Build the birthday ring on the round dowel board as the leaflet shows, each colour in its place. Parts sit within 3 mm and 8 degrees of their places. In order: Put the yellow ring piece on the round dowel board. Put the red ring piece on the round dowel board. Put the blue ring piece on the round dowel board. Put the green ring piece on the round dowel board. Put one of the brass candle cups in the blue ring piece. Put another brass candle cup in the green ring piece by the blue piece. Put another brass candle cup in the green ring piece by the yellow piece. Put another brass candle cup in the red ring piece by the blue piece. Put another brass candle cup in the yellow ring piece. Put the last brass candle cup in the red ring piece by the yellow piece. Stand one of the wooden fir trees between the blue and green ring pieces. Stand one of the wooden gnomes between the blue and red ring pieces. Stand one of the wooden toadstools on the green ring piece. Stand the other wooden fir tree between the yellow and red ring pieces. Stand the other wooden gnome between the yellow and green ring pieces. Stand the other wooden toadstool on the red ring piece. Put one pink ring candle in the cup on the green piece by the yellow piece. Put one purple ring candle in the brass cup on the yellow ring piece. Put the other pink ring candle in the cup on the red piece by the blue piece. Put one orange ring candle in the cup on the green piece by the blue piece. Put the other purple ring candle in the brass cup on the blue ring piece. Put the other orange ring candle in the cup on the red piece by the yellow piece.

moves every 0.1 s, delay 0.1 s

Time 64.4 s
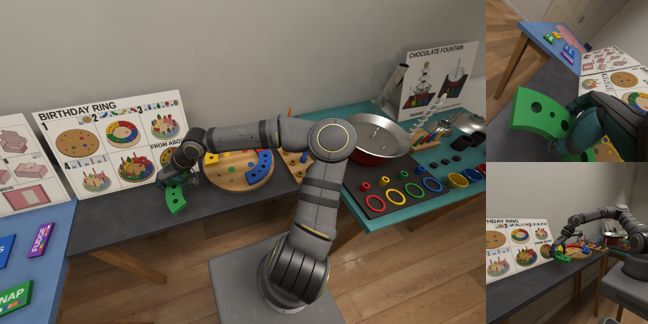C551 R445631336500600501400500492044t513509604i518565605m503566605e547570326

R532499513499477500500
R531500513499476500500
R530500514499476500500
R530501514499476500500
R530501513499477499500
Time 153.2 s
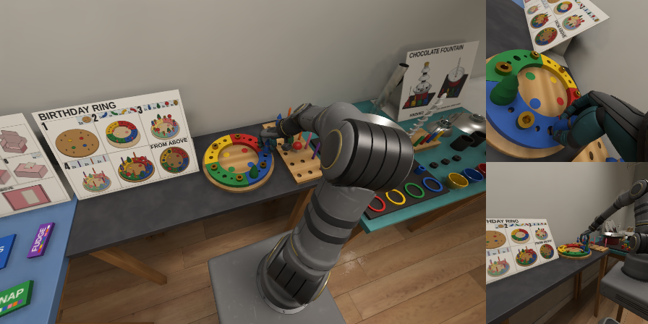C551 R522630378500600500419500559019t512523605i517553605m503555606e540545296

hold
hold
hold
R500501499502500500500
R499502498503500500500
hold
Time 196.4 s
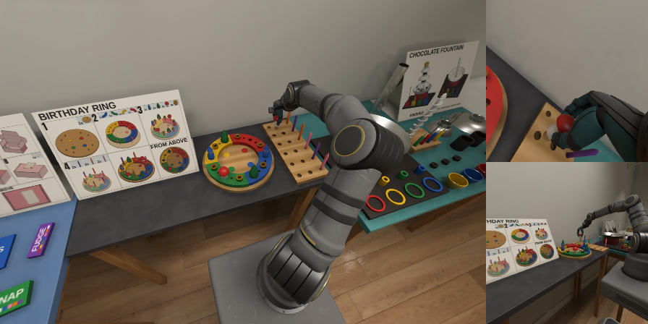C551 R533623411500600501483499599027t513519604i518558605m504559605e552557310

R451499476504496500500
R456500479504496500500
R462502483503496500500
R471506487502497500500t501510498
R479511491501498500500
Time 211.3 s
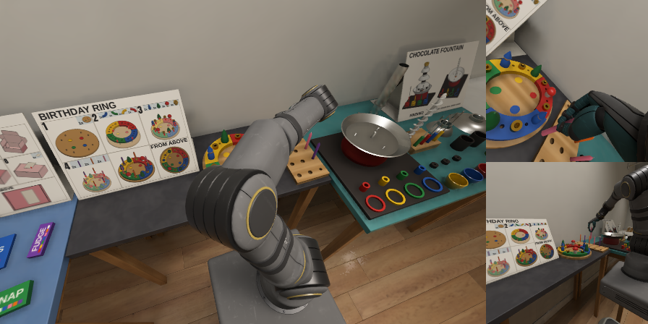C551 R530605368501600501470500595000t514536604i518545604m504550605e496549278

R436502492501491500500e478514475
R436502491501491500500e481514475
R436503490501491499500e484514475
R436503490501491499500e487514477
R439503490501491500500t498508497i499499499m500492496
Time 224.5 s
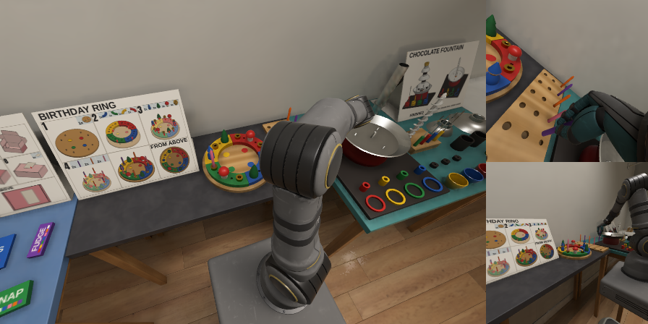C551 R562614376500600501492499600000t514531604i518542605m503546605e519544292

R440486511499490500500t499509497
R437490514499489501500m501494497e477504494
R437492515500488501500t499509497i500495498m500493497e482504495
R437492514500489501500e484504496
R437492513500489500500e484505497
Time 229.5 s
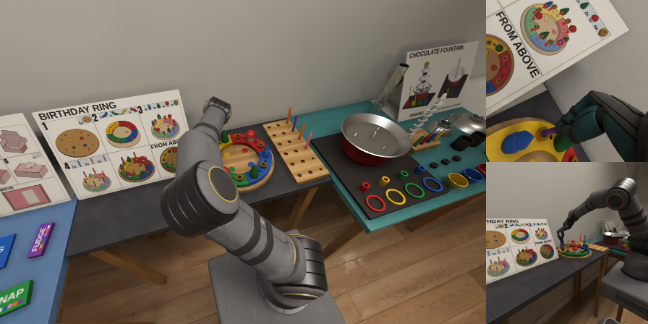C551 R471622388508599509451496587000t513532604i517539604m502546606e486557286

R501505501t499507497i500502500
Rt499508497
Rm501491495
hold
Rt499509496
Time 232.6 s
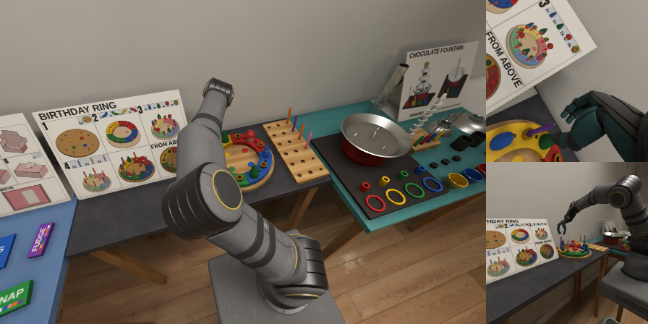C551 R473609388508599509452496588026t513520604i518559605m503559605e488555284

R560502502498509502500
R564504501498509502500
R566504500498509502500
R567504501499510502500
R567504502499510502500
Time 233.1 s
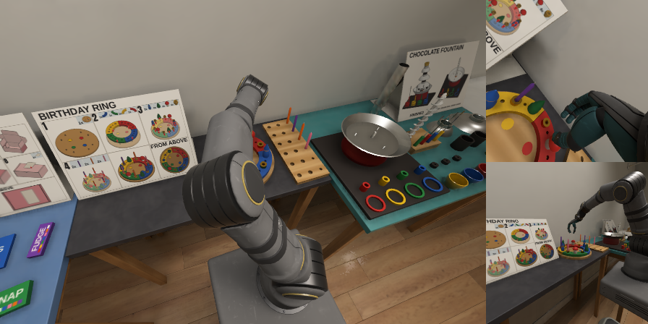C551 R499608388505600506464497593026t513520604i518559605m503559605e495550286

R567505502498510502500e521493515
R567504502498510502500
R568505502498510501500
R567505502498510501500
R567506501498509501500
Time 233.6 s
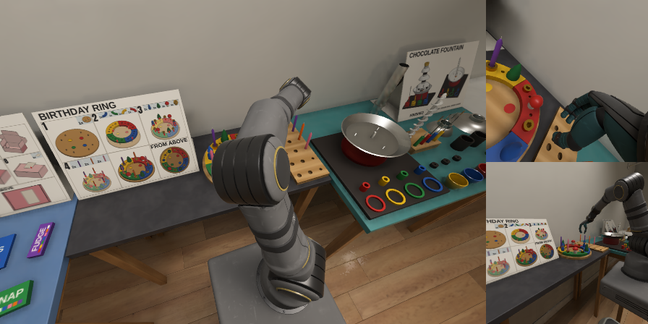C551 R527610389503600503479498598026t513520604i518559605m503559605e504548292

R565507501499509502500
R563508502499508502500
R557510505499507501500
R551512507
R540518508
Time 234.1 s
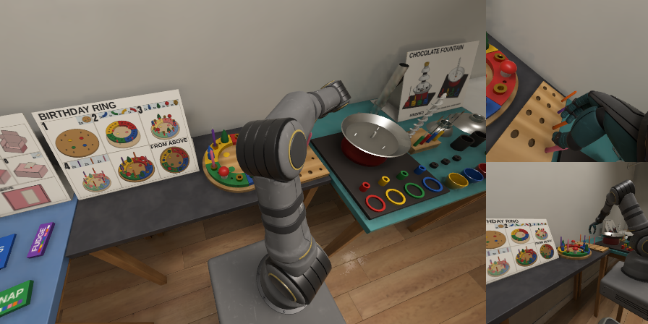C551 R555613390500600500491500600026t513520604i518559605m503559605e512550304

R529523508
R516529506
R506531503
R501528501
R500523501
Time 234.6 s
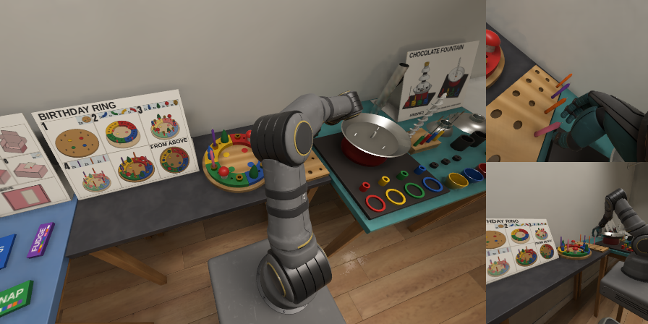C551 R566622392500600500493500600026t513520604i518559605m503559605e517555314

R500517501
R500513501
R499508500
hold
hold
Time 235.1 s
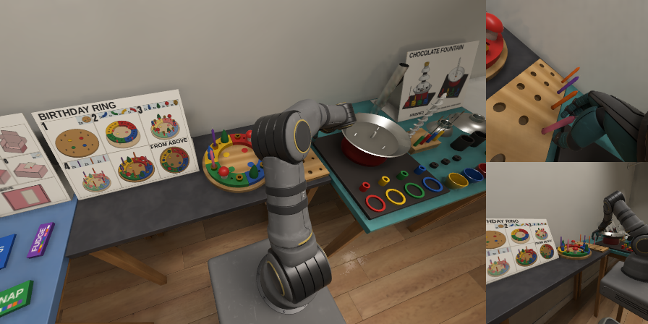C551 R566631392501600500493500600026t513520604i518559605m503559605e517557316

Rt500502500i500497500m500498500
Rt500504500i500495500m500496500
Ri500495500m500496500
Rt500503500i500494500m500495500
Rt500503500i500494500m500496500
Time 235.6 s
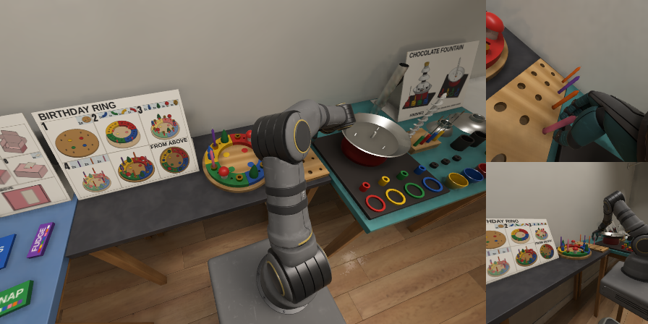C551 R566631392501600500493500600019t513524604i518554605m503555605e517557316

Ri500494500m500495500
Rt500503500i500494499m500495500
Rt500503500i500494499m500495500
Rt500503500i500495500m500495500
Rt500499500i500501500m500495500
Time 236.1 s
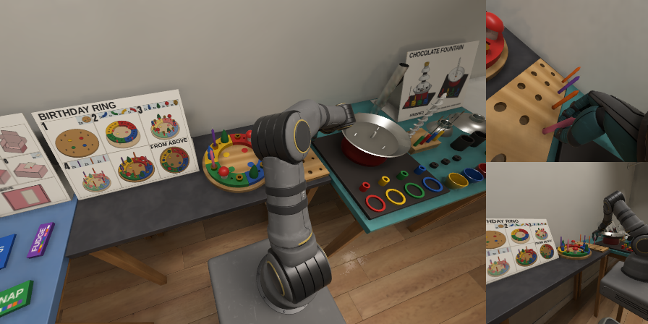C551 R566631392501600500493500600008t513527604i518546605m503548605e517557316

Rm500495500
Rt500503500i499497499m500500499
Rt501508498i499493498m500500499
Rt501511497i499491497m500500499
Rt501511497i499491497
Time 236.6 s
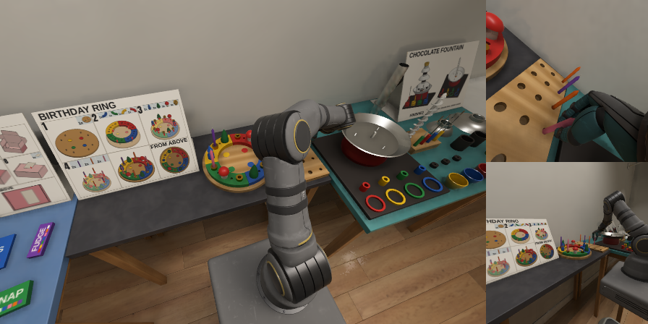C551 R566631392501600500493500600005t513527604i518545605m503544604e517557316

Rm500498499
hold
R500497500i499490496
R500493500
R500490500
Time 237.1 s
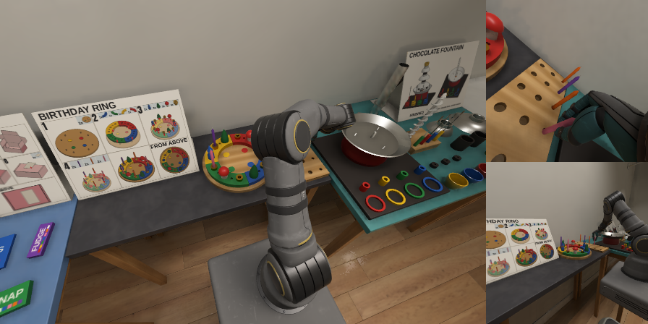C551 R566631392500600500493500600003t511529604i517545606m503542603e517557316

R500488500
R500487501
R499484501
R497480500
R493477498
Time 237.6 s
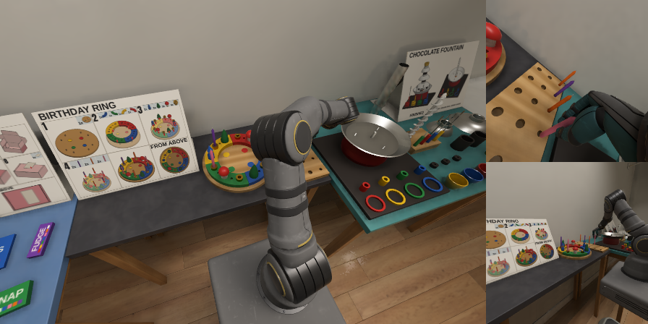C551 R566625393501600500493500600003t511529604i517545606m503542603e517556315

R483478494
R471482491
R459485491500497501500
R452487494500494500500
R447490499499489500500
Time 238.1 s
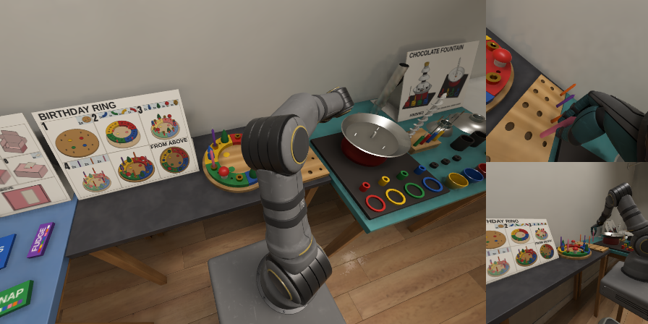C551 R555617390500600500491500600003t511529604i517545606m503542603e513551306

R444493502499486499500
R443494503499485500500
R443495503499485500500
R448495503499486500500
R453496504499487500500t504509497
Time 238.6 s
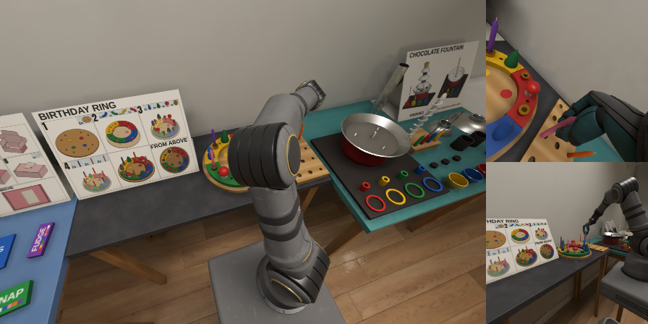C551 R531614390501600499472501596003t511529604i517545606m503542603e508548298

R462500504499490500500
R470505503499492500500
R483510502
R493514501
R499514500
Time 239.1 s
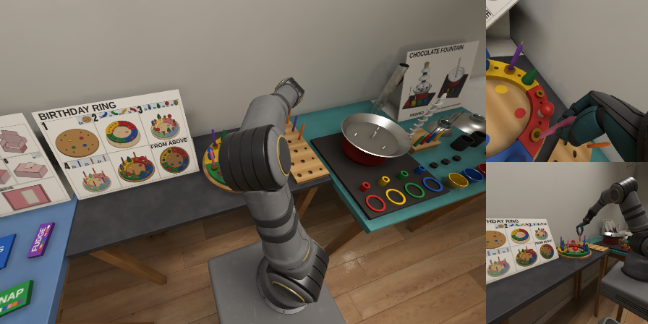C551 R518615391502600498460502591003t512528604i517545606m503542603e505549297

R501511500
R500507500
hold
hold
hold
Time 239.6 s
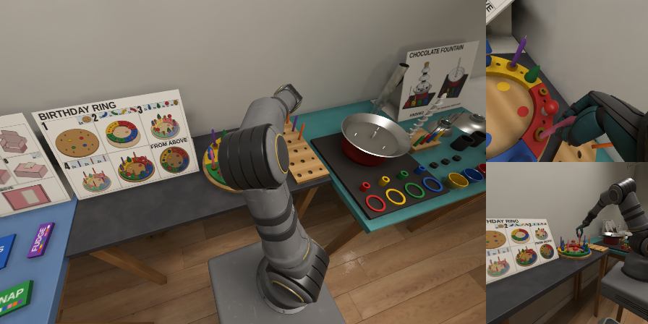C551 R518619391502600498460502591003t512528604i517545606m503542603e504550298

R502500500502500502500
R502500500504500503500
R503500499505500505500
R502500499504500505500
hold
hold
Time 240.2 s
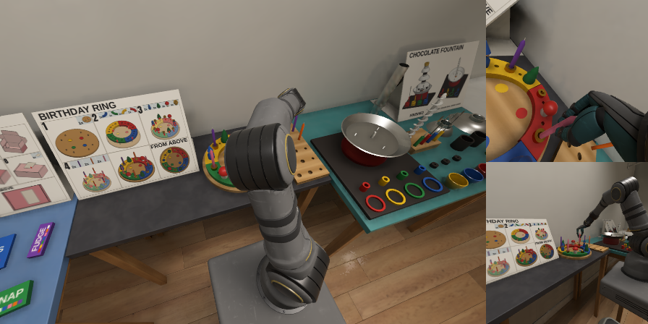C551 R518619391497600503460496591003t512528604i517545606m503542603e507548297

hold
R500501500501500501500
hold
R500502500
R500502501
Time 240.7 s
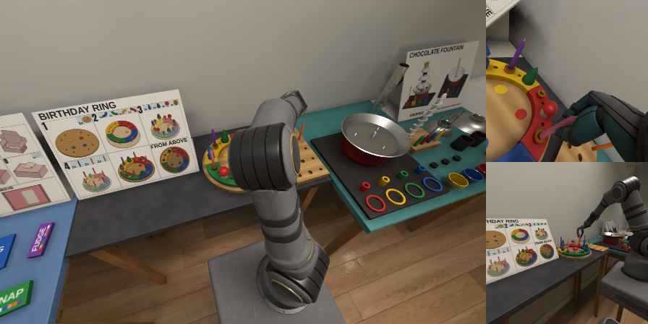C551 R518620391495600505460494591003t512528604i517545606m503542603e508548297

R500503501
R501504501
R501505500
R501506500
R500506500
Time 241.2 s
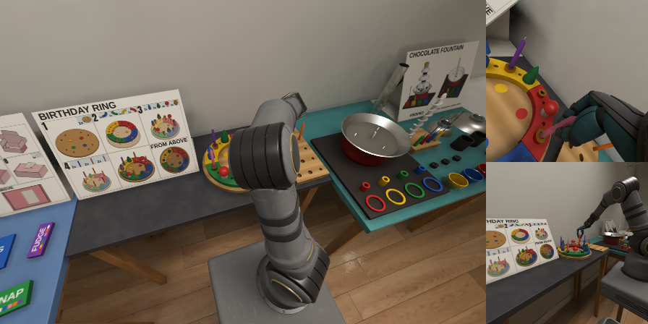C551 R518621391495600505460494591003t512528604i517545606m503542603e508548298

R500506501
R500505501
R500504500
hold
R500501500
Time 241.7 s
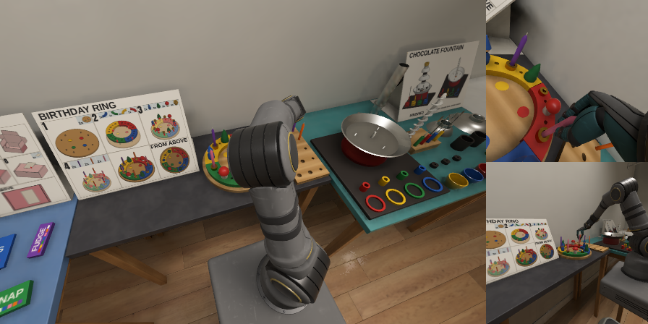C551 R518624391495600505460494591003t512528604i517545606m503542603e508549299

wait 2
Rt501504499i500495498
Rt500499500i500499500
Ri500501500m500501500
Rt500499500i500502500m500502500
Rt500498500i500502500m500503500
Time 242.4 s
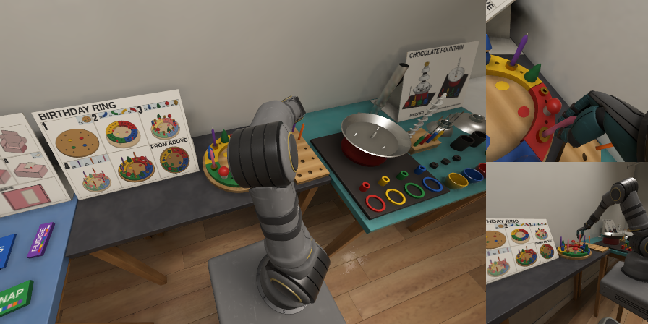C551 R518624391495600505460494591005t512527604i517546606m503542603e508549299

Rt500497500i500503500m500504500
Rt501492500i500511499m500512501
Rm500512501
Rt501496500m500510501
Rm500505501
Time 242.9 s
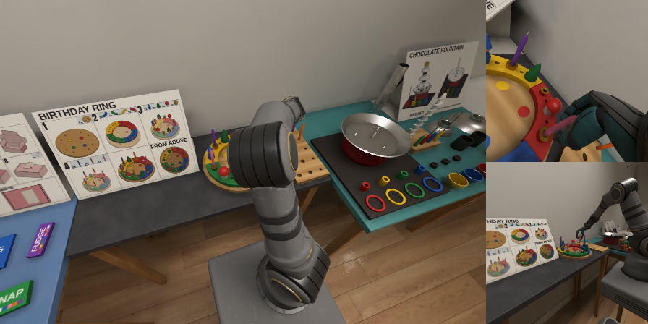C551 R518624391495600505460494591021t512521604i517555605m503553604e508549299

hold
Ri501500500
hold
hold
R500495500
R500489500
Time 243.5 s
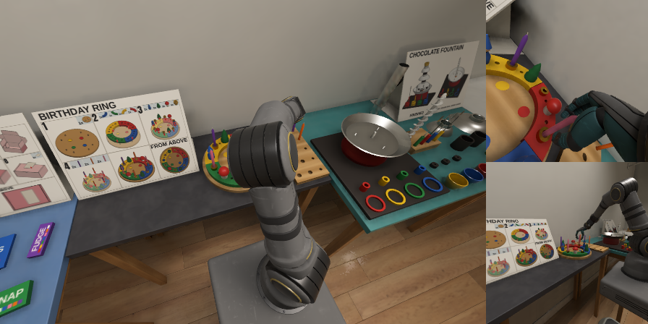C551 R518624391495600505460494591026t512520604i518558605m503558605e508549299

R500478500
R501470500
R502463501
R505463502499501500500
R518473507499505500500
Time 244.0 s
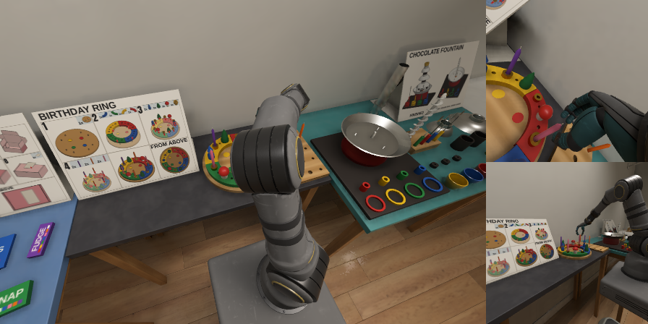C551 R518613391495600505460494591026t512520604i518558605m503558605e509547295

R533487513498509499500
R548500518498514498500
R555508520498517498500
R559512521498518498500
R561513521498518498500
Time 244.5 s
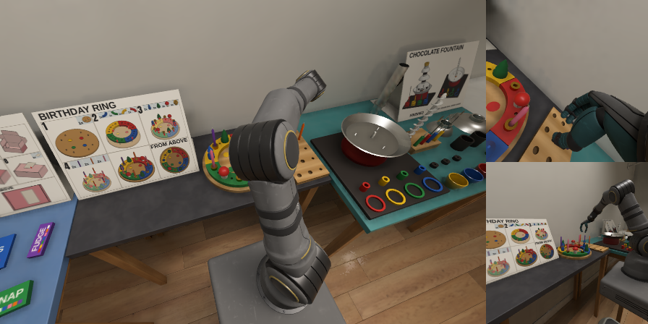C551 R534609397497600502476497597026t512520604i518558605m503558605e508550302

R558513520498514498500
R554513518498511498500
R546517515
R537523513
R523530508
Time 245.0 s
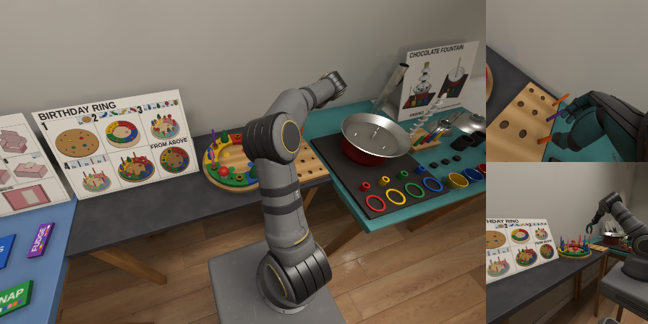C551 R558616405500600499493501600026t512520604i518558605m503558605e513559317

R512533504
R503531501
R500526500
R499519500
R500514500
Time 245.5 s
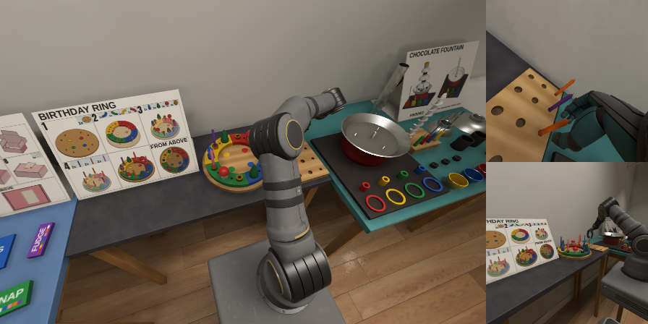C551 R562627406500600500493500600026t512520604i518558605m503558605e517563323

R500508499
R500504500
hold
Rt500502500i500498500m500498500
Rt500504500i500496500m500495500
